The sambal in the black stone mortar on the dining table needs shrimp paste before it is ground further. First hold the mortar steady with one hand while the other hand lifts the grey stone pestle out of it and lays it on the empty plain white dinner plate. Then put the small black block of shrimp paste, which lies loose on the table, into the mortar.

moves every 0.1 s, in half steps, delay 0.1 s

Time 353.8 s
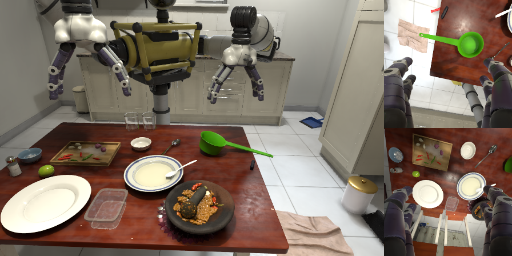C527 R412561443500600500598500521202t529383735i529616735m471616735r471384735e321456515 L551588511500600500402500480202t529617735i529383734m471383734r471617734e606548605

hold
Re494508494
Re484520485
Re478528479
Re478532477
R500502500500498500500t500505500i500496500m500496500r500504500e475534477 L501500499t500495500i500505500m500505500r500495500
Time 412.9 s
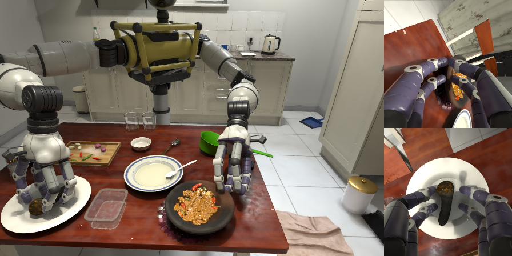C527 R375642397489597477408499540067t530454735i529546734m471546735r471454734e289554487 L534634403483551416451421462000t529510734i529487734m471482734r471519735e575592589

Rt500501499
hold
hold
hold
hold
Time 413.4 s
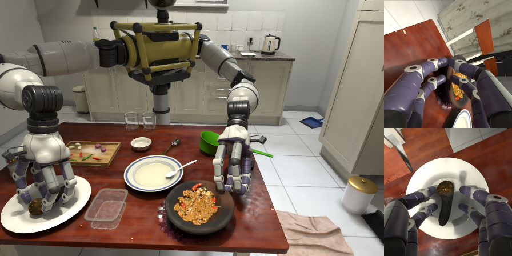C527 R375642397489597477408499540066t530455734i529546734m471546735r471454734e289554487 L534634403483551416451421462000t529510734i529487734m471482734r471519735e575592589

hold
hold
hold
hold
Rt500500501
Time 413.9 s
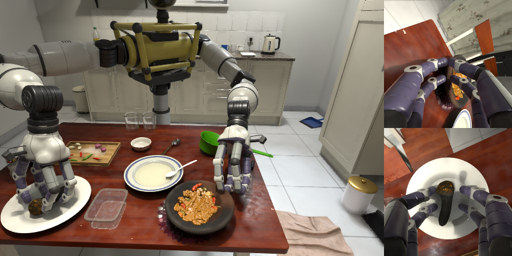C527 R375642397489597477408499540066t530455734i529546734m471546735r471454734e289554487 L534634403483551416451421462000t529510734i529487734m471482734r471519735e575592589

hold
hold
R501488501 Lt500501500i500501499m500502499r500498499
R504472501 Lt500511501i500491500m500495500r500505500
R507452501t500500499 L504494507t500519501i500483501m500488501r500512500
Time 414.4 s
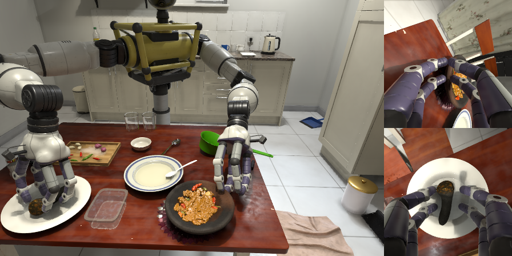C527 R375640397489597476408500540066t530454735i529546734m471546735r471454734e289554487 L534634403483551416451421462000t529511734i529487734m471482734r471519735e575592589

R507442504500500500500 L510484521t500519500i500481501m500486500r500513500
R514430505 L519472535m500490500
R521420507 L525464543
R540420510 L531458552
R558428517e541498462 L534456560
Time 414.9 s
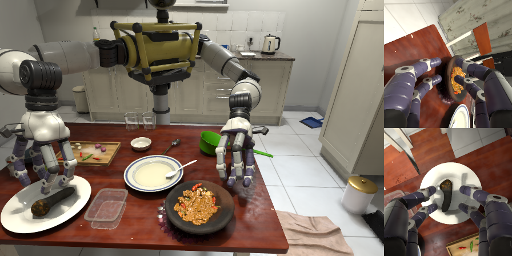C527 R379622399490596475408501540066t530454734i529546734m471546735r471454734e290553486 L538627411484551415451421462039t529532734i529467735m471467734r471532734e583592594

R581440522e555500450 L540450571
R597460526500500503500e566504445 L546446579
R604484530 L547452584
R608494531500498503500 L546452585
R607498533 L548452586
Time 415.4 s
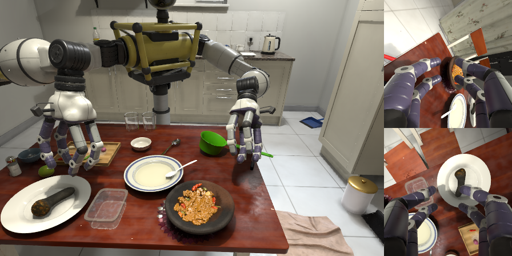C527 R403611405490596475408501540066t530454734i529546734m471546735r471454734e304553475 L549614432484550415451421462040t529532734i529467735m471467734r471533734e602591610

R607500533 L550456589
R607504530499498501500 L552464591
R606502531 L550468592e562480583
R607500533e591504459 L552472596e559480589
R608500531500498500500e594500462 L553478598e553484592
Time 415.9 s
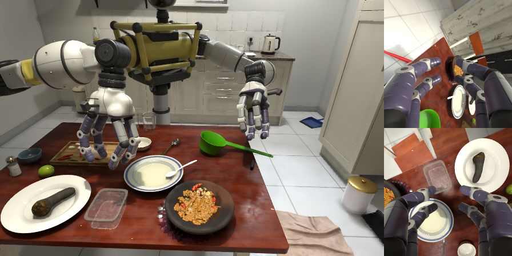C527 R431611414489596473408500539066t530454734i529546734m471546735r471454734e326557463 L562603456484550415451421463040t529532734i529467735m471467734r471533734e619589631

R607500530e591486468 L553486595e548488595
R604502533500498500500e590474472 L552492596e544488596
R604498533497496500500e589462476 L552492596e539488601
R606498531e590464481 L553494598e535486602
R604498530e590458486 L550494592e529484600
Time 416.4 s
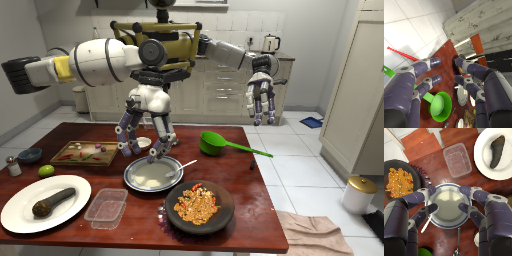C527 R459611423488595472407499537066t530454734i529546734m471546735r471454734e351552454 L576600482484550415451421463040t529532734i529467735m471467734r471533734e631586657

R606500531e593468489 L549496588e525482598
R606498531499498499500e593462495 L546496582
R604500533499496499500e595462499 L542496575
R604500533e595476502 L539496570
R606496531497498497500 L537492563
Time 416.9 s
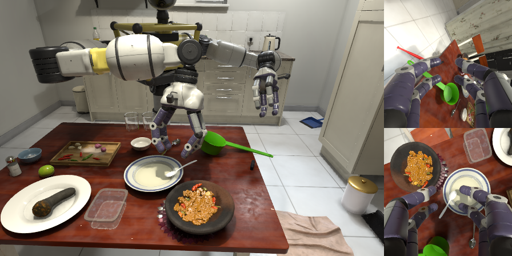C527 R488611431487595471407498537066t530454734i529546734m471546735r471454734e378542452 L588599504484550415451421463040t529532734i529467735m471467734r471533734e637584683

R603500531497498497500 L531498557
R606502531497496497500 L528500549
R606502531 L521498533
R606502531497498497500 L509496517
R606502531496498499500
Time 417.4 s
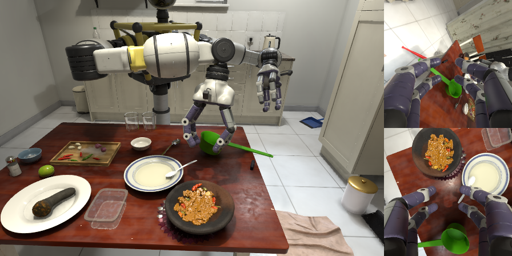C527 R516610440487595470407498536066t530454734i529546734m471546735r471454734e407540455 L595598517483551415451421463040t529532734i529467735m471467734r471533734e638580699

R606504531
R600506531
R597510529496496496500
R588520526
R580526523
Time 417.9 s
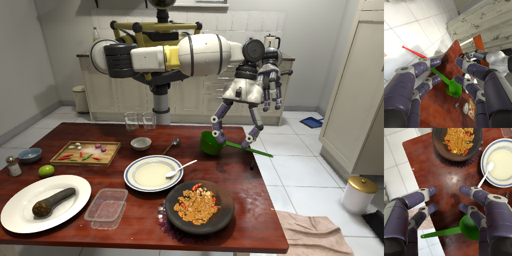C527 R543612448486594469406498535066t530454734i529546734m471546735r471454734e435540466 L595598517483551416451421462040t529532734i529467735m471467734r471533734e638579700

R570534519
R560538515
R548544513
R539544512
R533542509 L500500500
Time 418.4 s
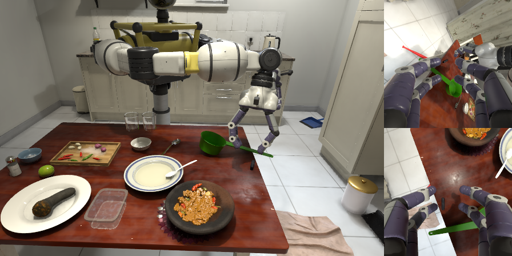C527 R560622453486594469406498535066t530454734i529546734m471546735r471454734e452544476 L595598517483551416451421462040t529532734i529467735m471467734r471533734e638579699

R527536506
R518526504
hold
hold
hold
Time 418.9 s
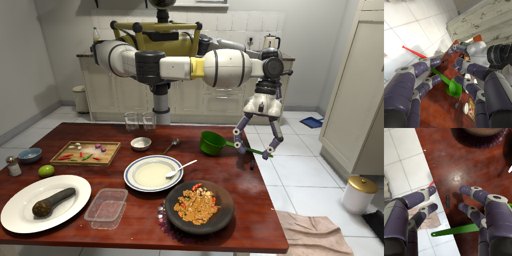C527 R565628454487594468406499534066t530454734i529546734m471546735r471454734e458548480 L595598517483551416451421462040t529532734i529467735m471467734r471533734e638579700

R500500500
hold
hold
hold
hold
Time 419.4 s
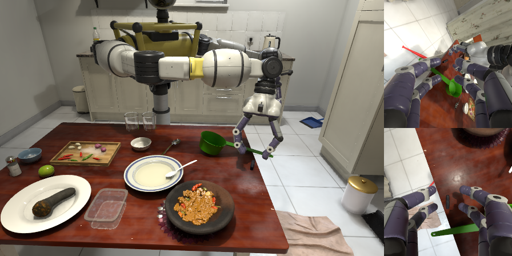C527 R565628454488594468406500534066t530454734i529546734m471546735r471454734e457548479 L595598517483551416451421462040t529532734i529467735m471467734r471533734e638579700

R500502500
hold
hold
hold
hold
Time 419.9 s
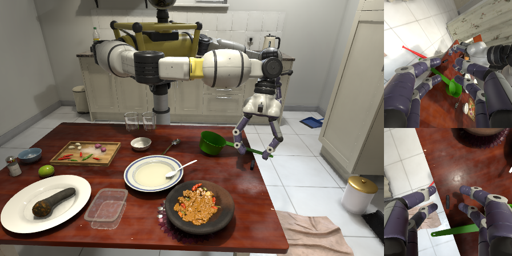C527 R565628454488594468406500534066t530454734i529546734m471546735r471454734e457548479 L595598517483551416451421462040t529532734i529467735m471467734r471533734e638579700

hold
hold
hold
hold
hold
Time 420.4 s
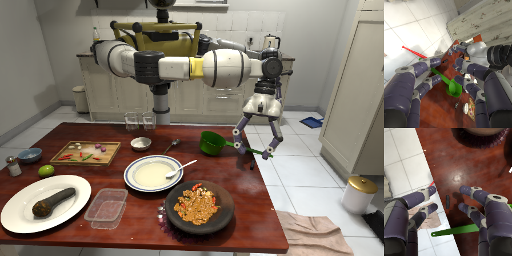C527 R565628454488594468406500534066t530454734i529546734m471546735r471454734e457548479 L595598517483551416451421462040t529532734i529467735m471467734r471533734e638579700

hold
hold
hold
hold
hold
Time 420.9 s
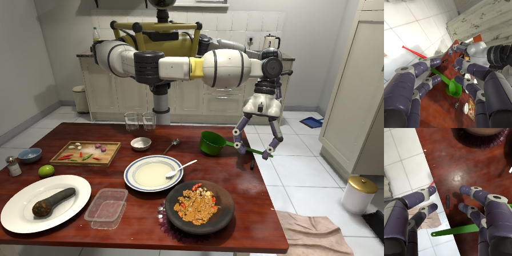C527 R565628454488594468406500534066t530454734i529546734m471546735r471454734e457548479 L595598517483551416451421462040t529532734i529467735m471467734r471533734e638579700

hold
hold
hold
hold
hold
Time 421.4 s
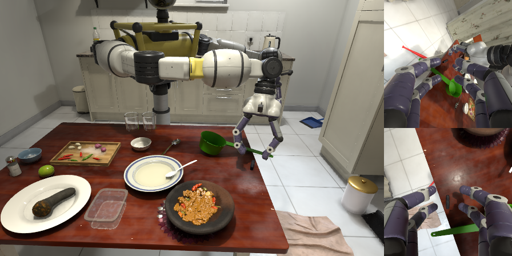C527 R565628454488594468406500534066t530454734i529546734m471546735r471454734e457548479 L595598517483551416451421462040t529532734i529467735m471467734r471533734e638579700

hold
hold
hold
hold
hold
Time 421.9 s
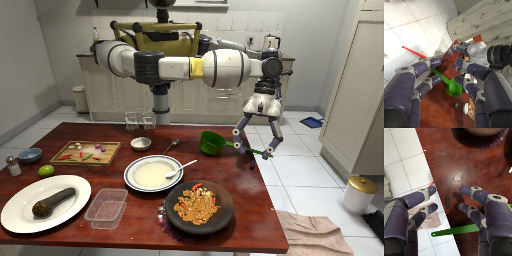C527 R565628454488594468406500534066t530454734i529546734m471546735r471454734e457548479 L595598517483551416451421462040t529532734i529467735m471467734r471533734e638579700

hold
hold
hold
hold
hold
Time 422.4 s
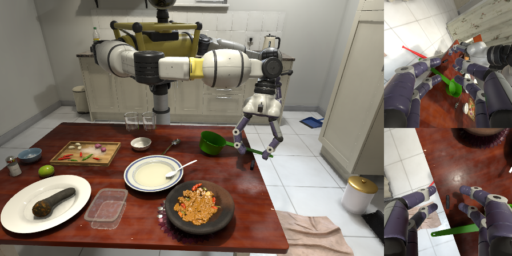C527 R565628454488594468406500534066t530454734i529546734m471546735r471454734e457548479 L595598517483551416451421462040t529532734i529467735m471467734r471533734e638579700

hold
hold
hold
hold
hold
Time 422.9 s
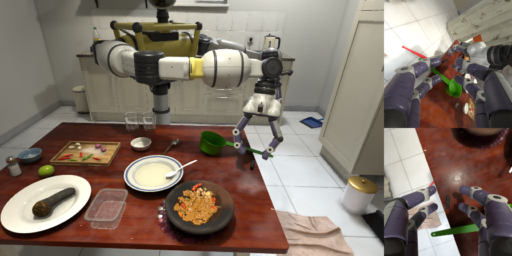C527 R565628454488594468406500534066t530454734i529546734m471546735r471454734e457548479 L595598517483551416451421462040t529532734i529467735m471467734r471533734e638579700

hold
hold
hold
hold
hold
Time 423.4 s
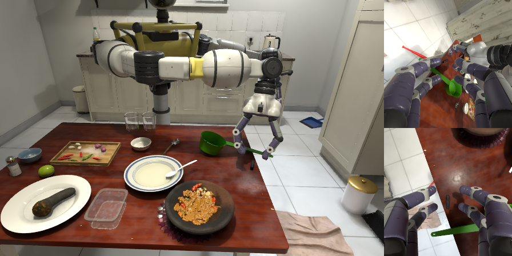C527 R565628454488594468406500534066t530454734i529546734m471546735r471454734e457548479 L595598517483551416451421462040t529532734i529467735m471467734r471533734e638579700

hold
hold
hold
hold
hold
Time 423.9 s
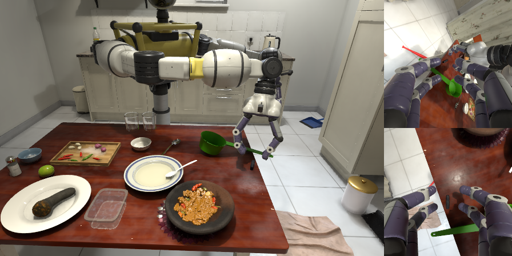C527 R565628454488594468406500534066t530454734i529546734m471546735r471454734e457548479 L595598517483551416451421462040t529532734i529467735m471467734r471533734e638579700

R500520497t500509500i500491500m500490500r500509500
R501540496t500511500i500488500m500488500r500511500
R501550496500498500500t500511500i500488500m500488500r500512500
R503544497t500511500i500488500m500489500r500512500
R501538499t500501500i500498500m500497499r500502500
